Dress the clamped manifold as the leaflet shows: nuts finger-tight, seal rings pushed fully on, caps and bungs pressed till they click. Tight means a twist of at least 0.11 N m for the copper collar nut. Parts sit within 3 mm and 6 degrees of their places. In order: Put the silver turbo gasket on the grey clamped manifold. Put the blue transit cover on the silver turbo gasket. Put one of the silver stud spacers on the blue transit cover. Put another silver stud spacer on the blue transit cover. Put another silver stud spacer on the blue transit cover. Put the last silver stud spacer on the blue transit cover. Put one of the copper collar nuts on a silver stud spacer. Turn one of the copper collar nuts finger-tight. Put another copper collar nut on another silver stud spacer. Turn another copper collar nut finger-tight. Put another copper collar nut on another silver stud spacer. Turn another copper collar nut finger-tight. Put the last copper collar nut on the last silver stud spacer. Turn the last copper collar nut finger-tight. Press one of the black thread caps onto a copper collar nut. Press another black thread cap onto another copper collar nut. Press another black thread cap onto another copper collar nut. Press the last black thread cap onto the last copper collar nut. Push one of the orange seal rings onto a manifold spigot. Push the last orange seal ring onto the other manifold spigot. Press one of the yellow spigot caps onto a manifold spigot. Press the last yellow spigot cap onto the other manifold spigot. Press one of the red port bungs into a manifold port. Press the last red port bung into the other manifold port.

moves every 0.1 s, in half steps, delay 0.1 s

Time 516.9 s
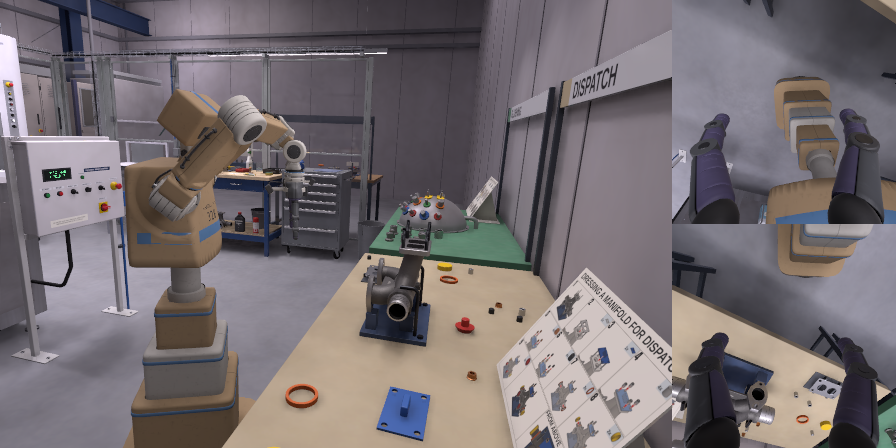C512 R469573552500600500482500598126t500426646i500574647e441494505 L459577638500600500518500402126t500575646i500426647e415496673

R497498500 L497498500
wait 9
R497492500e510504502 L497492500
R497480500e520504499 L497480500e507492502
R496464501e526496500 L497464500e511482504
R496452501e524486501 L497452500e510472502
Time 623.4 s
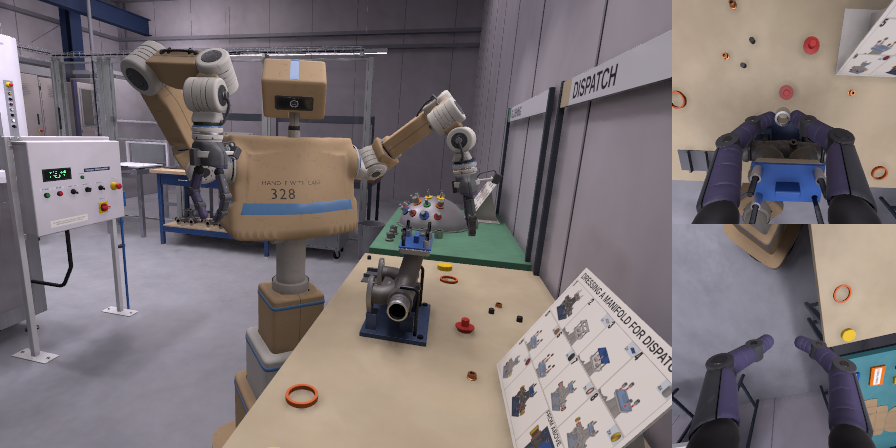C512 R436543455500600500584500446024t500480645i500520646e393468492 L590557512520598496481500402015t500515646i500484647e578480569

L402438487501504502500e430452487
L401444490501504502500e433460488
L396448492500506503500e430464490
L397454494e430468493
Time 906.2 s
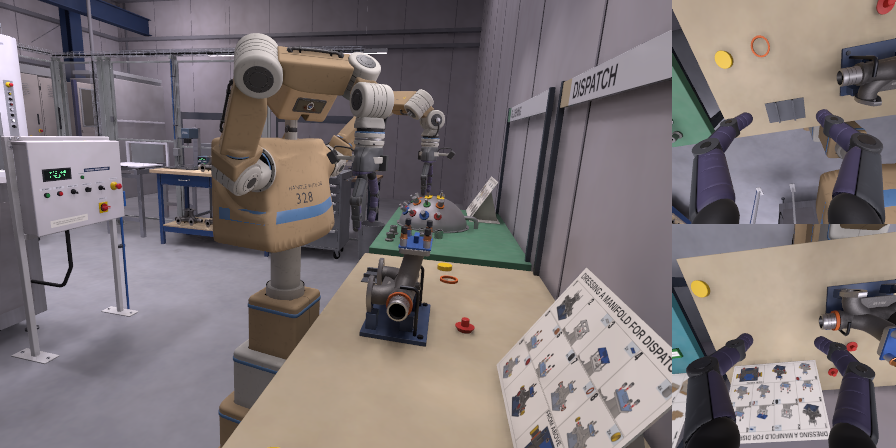C512 R516543455500600500539500592073t500455646i500544647e461470455 L580546602500600500461500408076t500546646i500454647e541470643

L516576507
L521586506e546554506
L524594507e549562503
L528598508e548570502
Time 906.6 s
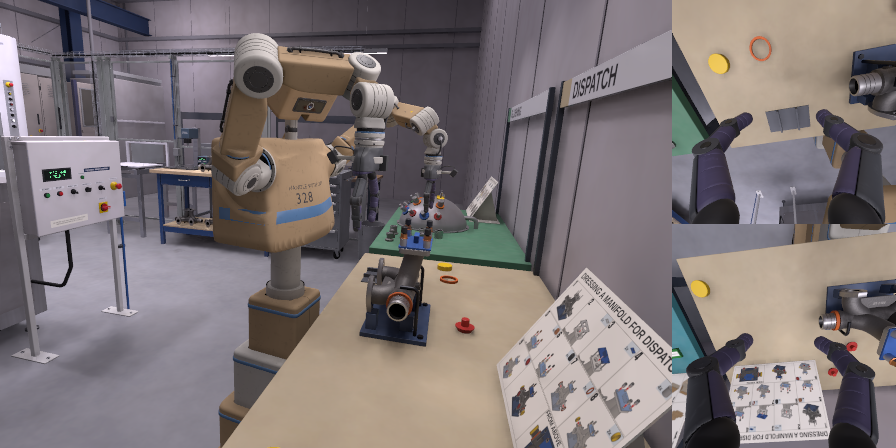C512 R516543455500600500539500592073t500455646i500544647e461470455 L584562603499600500461500408076t500546646i500454647e549479644

L529596510e547576500
L532596510e542578497
L534594511e536578494
L539596512e534582488
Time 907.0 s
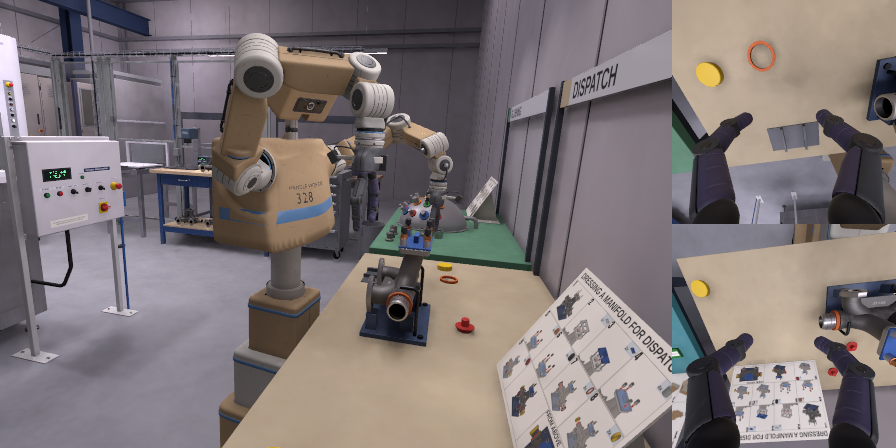C512 R516543455500600500539500592073t500455646i500544647e460470455 L591584605499600500461500408076t500546646i500454647e558495645

L543590511500502497500e527576483
L544580513
L545568514
L544546510
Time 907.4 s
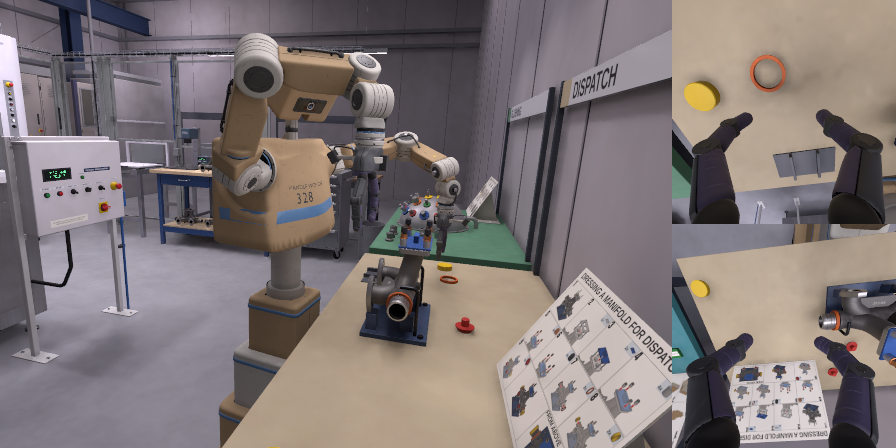C512 R516543455500600500539500592073t500455646i500544647e460470455 L600604608499600500461500408076t500546646i500454647e564511641

L538530508
L525518505
L514512504
hold
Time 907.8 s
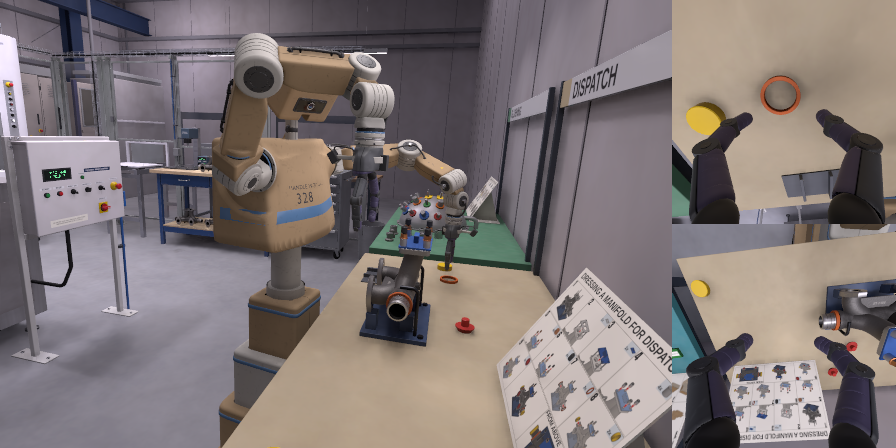C512 R516543455500600500539500592073t500455646i500544647e460470455 L608613609499600500461500408076t500546646i500454647e566517635

hold
hold
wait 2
L496496498
hold
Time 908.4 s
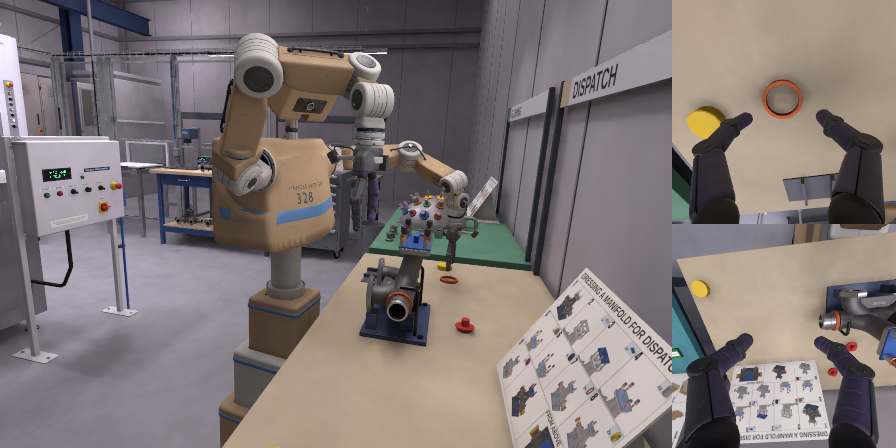C512 R516543455500600500539500592073t500455646i500544647e460470455 L609614610500600500461500408076t500546646i500454647e566518635

hold
hold
L497502500
L498508501
L497518503
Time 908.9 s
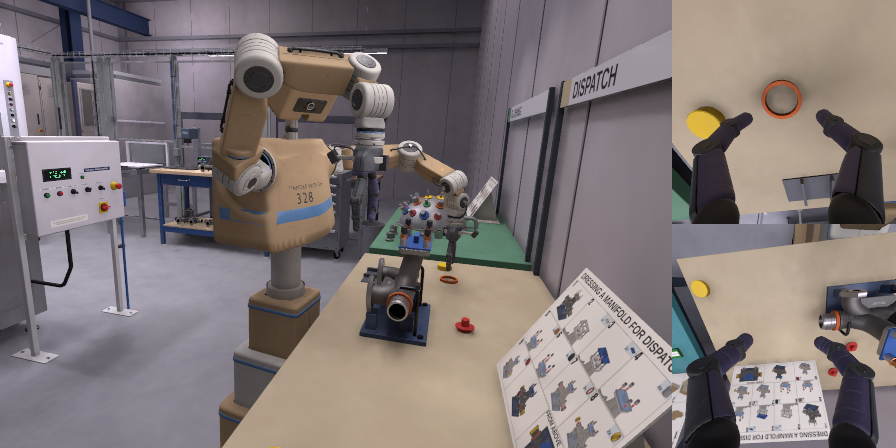C512 R516543455500600500539500592073t500455646i500544647e460470455 L609614609500600500461500408076t500546646i500454647e566518634

L498528504
L498536504
L498538504
L497532503
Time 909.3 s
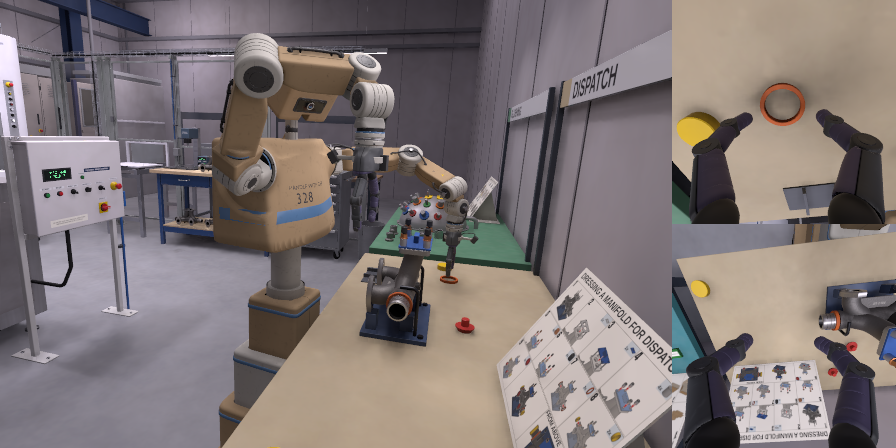C512 R516543455500600500539500592073t500455646i500544647e460470455 L609620610500600500461500408076t500546646i500454647e567522633

L497522503t500495500i500505500
L498512501
L497506500
L497502500t500499500i500501500
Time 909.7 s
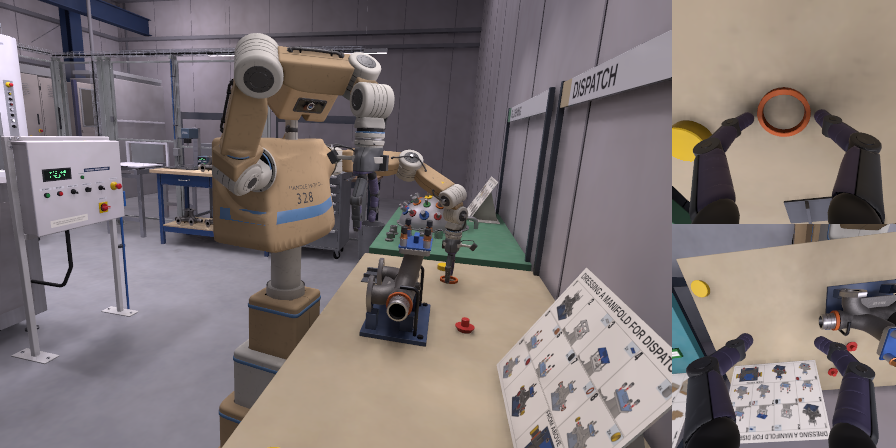C512 R516543455500600500539500592073t500455646i500544647e460470455 L610626610500600500461500408069t500543646i500457647e567526632

Lt500499500i500502500
Lt500498500i500502500
Lt500499500
hold
Lt500499500i500502500
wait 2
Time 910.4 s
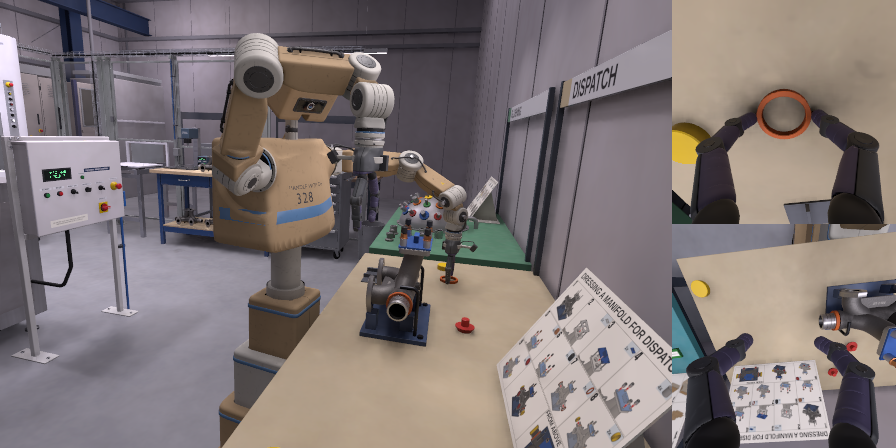C512 R516543455500600500539500592073t500455646i500544647e460470455 L610627610500600500461500408063t500540646i500461647e567527631

hold
Lt500499500i500502500
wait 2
L496494501t500498500
L496490501
L496482501
L497472500
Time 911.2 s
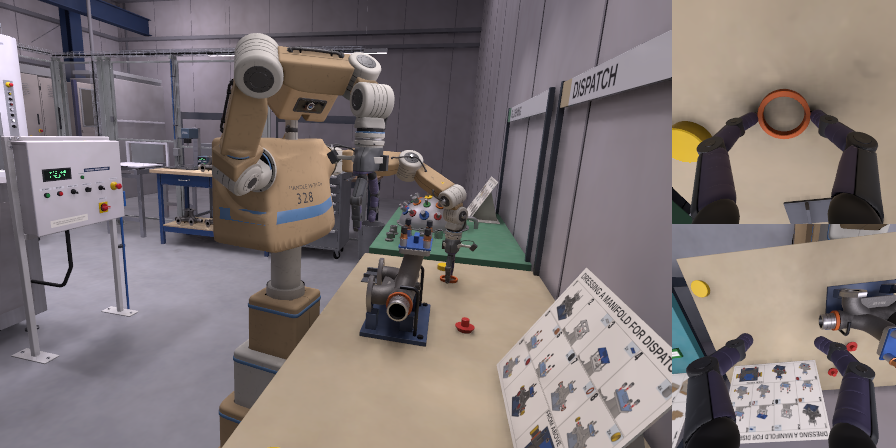C512 R516543455500600500539500592073t500455646i500544647e460470455 L610626610500600500461500408061t500539646i500461647e567526632

L499458496496500501500
L500448490490502503500i500502500
L496450470475506507500
L490456446461510509500
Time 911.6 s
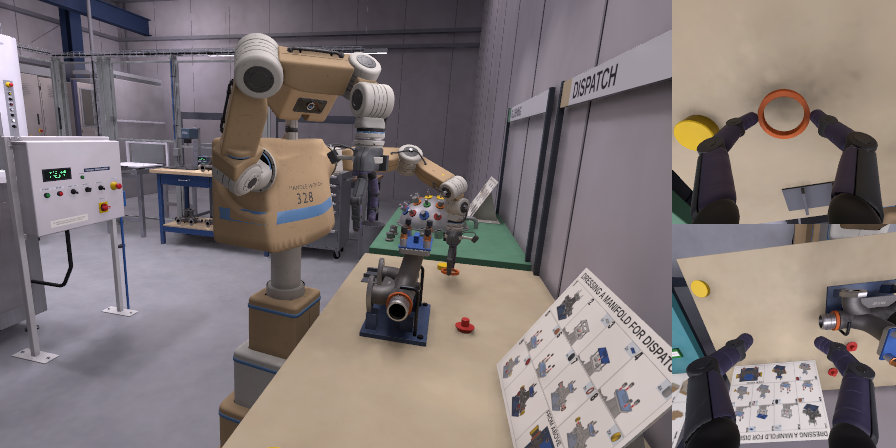C512 R516543455500600500539500592073t500455646i500544647e460470455 L610617608499600494460494409061t500539646i500462647e567521634

L478466445454512510500
L468474454451512509500
L461480462449512511500
L458484467449510508500
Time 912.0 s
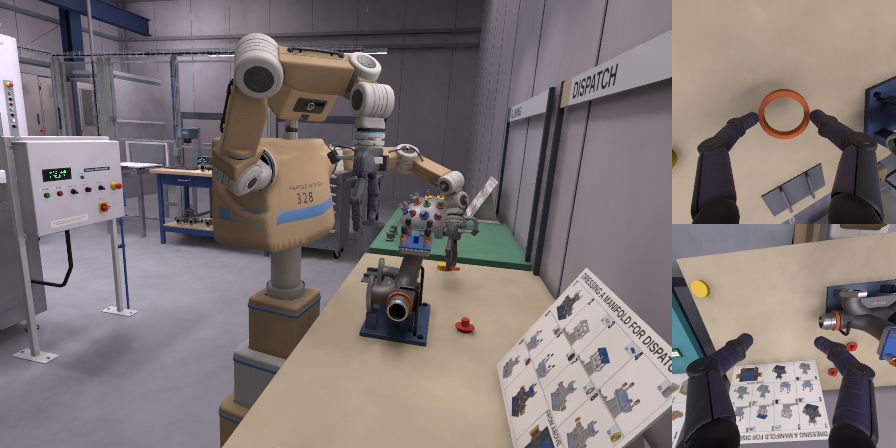C512 R516543455500600500539500592073t500455646i500544647e460470455 L605611596490592462454462420060t500539646i500462647e565521644

L455488470448510506500
L453490474448510506500
L453492477448508506500
L451492478448508506500
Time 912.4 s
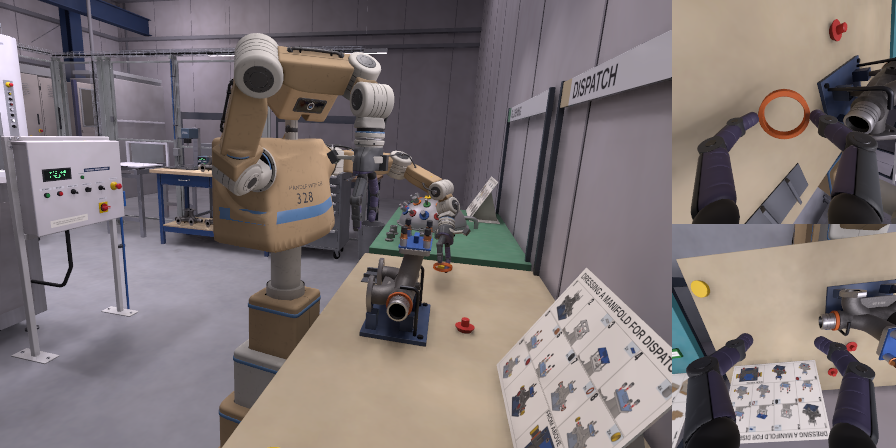C512 R516543455500600500539500592073t500455646i500544647e460470455 L596608589482572433451434443060t500539646i500462647e561528657

L449492479448506503500
L447494479448506503500
L445494480448506503500
L442496480447504502500
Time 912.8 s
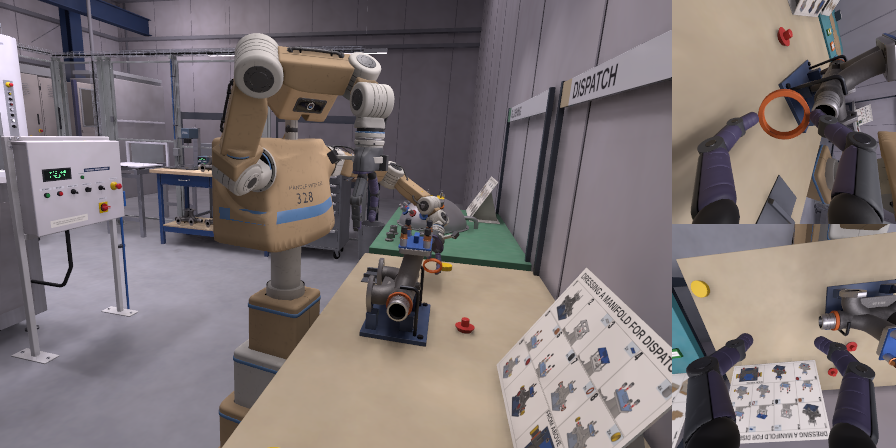C512 R516543455500600500539500592073t500455646i500544647e460470455 L585606584476543413451417473060t500539646i500462647e555539665

L439496483452502501500
L440494484457500501500
L445494483464500501500
L451496488473500502500
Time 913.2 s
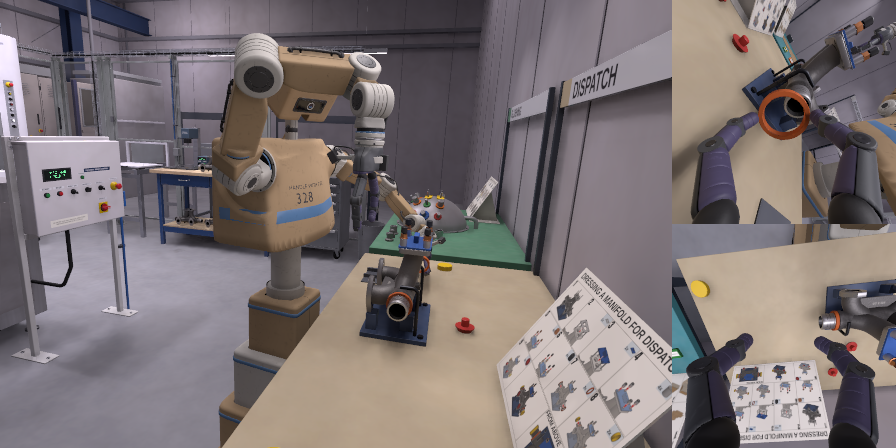C512 R516543455500600500539500592073t500455646i500544647e461470455 L573604580474512404451413502060t500539646i500462647e548552668

L464498491481500502500
L476498493488500502500
L486498496
L493498498497500500500
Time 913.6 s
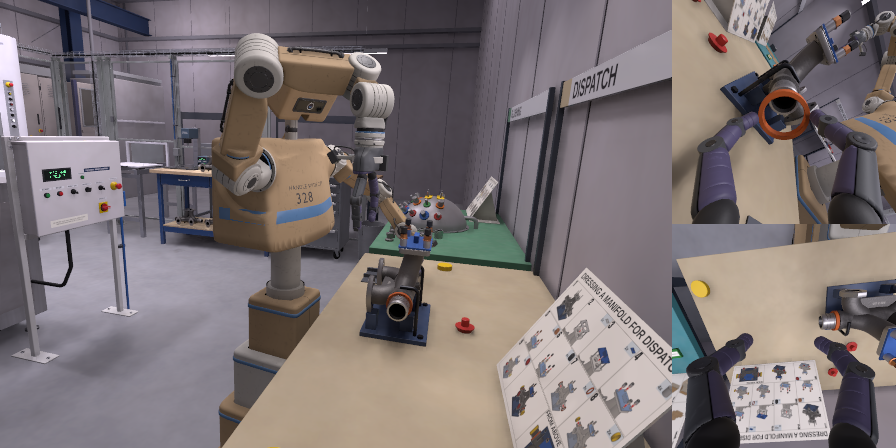C512 R516543455500600500539500592073t500455646i500544647e461470455 L567604578474500403452413513060t500539646i500462647e544558668

hold
hold
L496496493
L495496484500498500500
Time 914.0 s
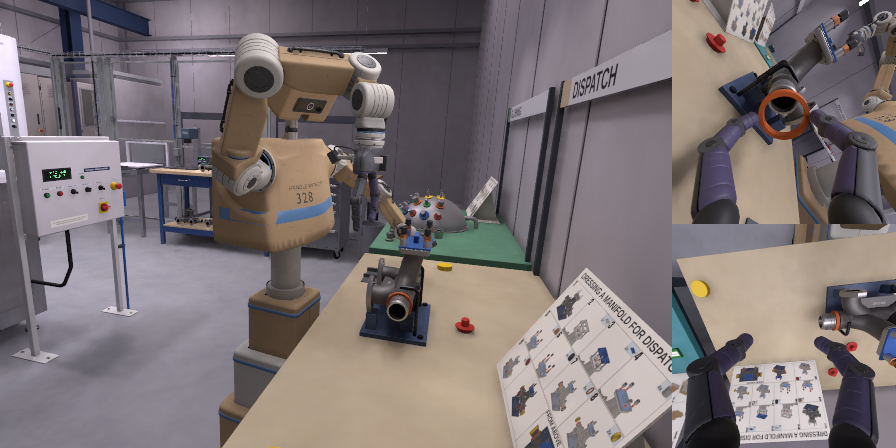C512 R516543455500600500539500592073t500455646i500544647e461470455 L567604578474500403452413513060t500539646i500462647e544559668

L493498472
L492498468
L492496471
L491496476
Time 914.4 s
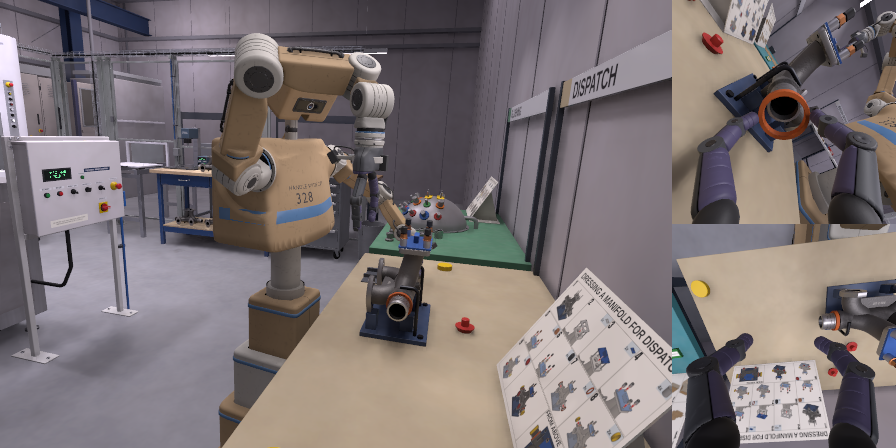C512 R516543455500600500539500592073t500455646i500544647e461470455 L566604572475499403452413513060t500539646i500462647e545560666

L492498484
L495498491
hold
L497496500
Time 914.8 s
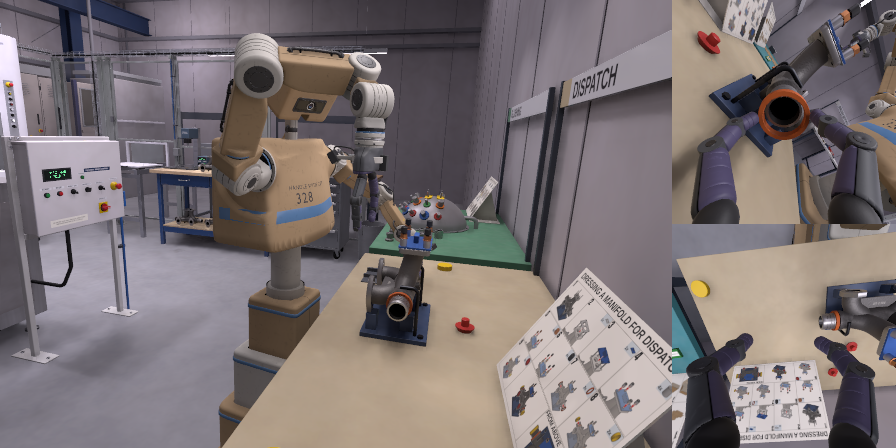C512 R516543455500600500539500592073t500455646i500544647e461470455 L565604569475499403452413513060t500539646i500462647e545561665

L497496500
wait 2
L496498498
L496498495500498500500
L495496494
L496496493
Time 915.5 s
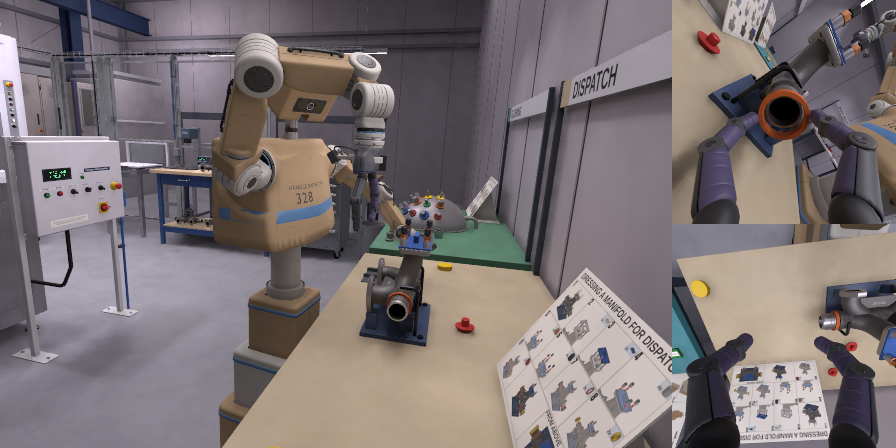C512 R516543455500600500539500592073t500455646i500544647e461470455 L565604568475499403452413513060t500539646i500462647e545561665

L496498493
L495498491
L496498493
L496496495
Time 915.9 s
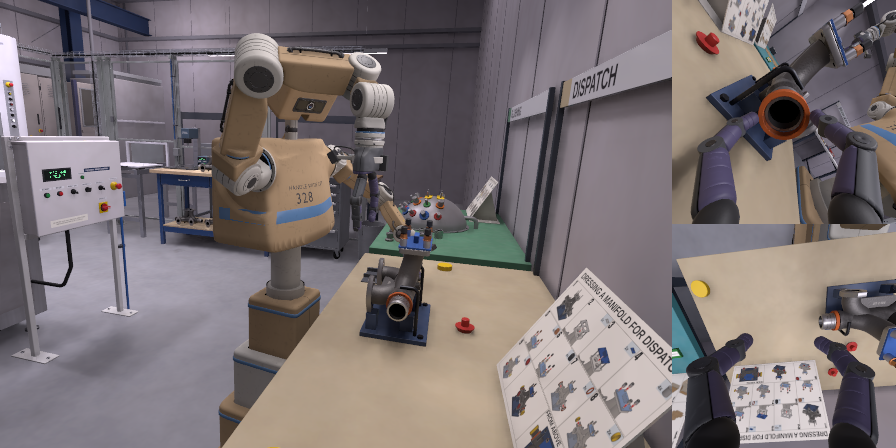C512 R516543455500600500539500592073t500455646i500544647e461470455 L564604566476499403452413513060t500539646i500462647e545561664

L496496495
hold
hold
L497498500
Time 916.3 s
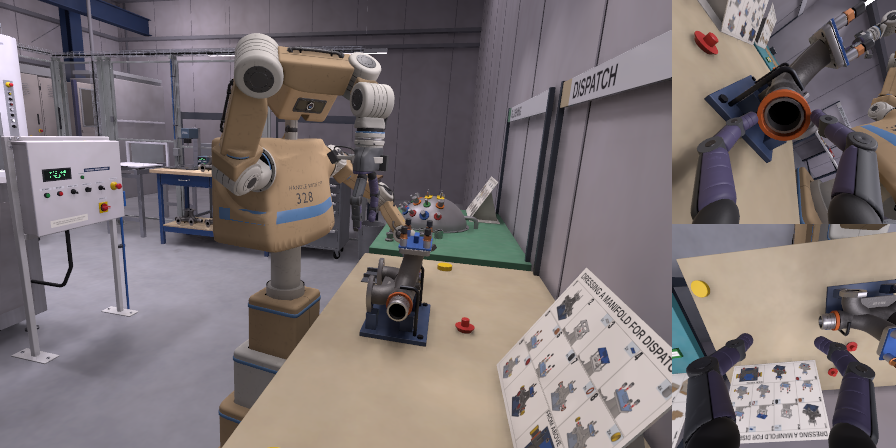C512 R516543455500600500539500592073t500455646i500544647e461470455 L564604565476499403452413513062t500539646i500461647e545561664

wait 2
L496496495
L495496491
L493496485
L492498478
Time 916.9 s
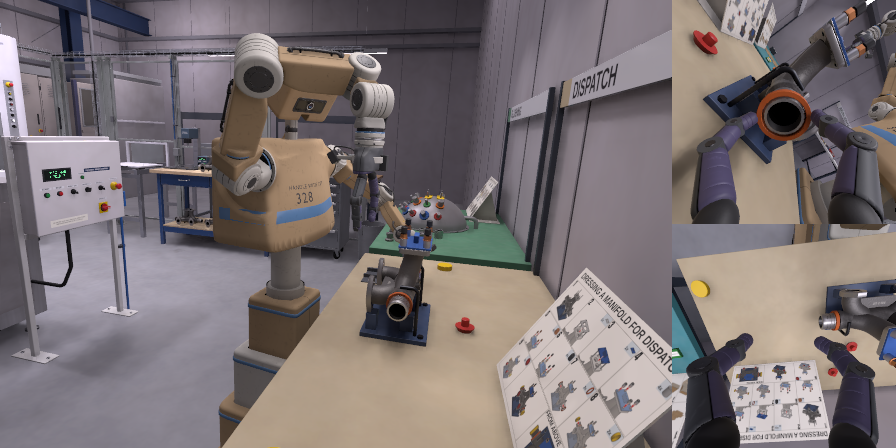C512 R516543455500600500539500592073t500455646i500544647e461470455 L564604565476499403452413513062t500540646i500461647e546561664

L491498474
L490496472
L490496475
L491496476
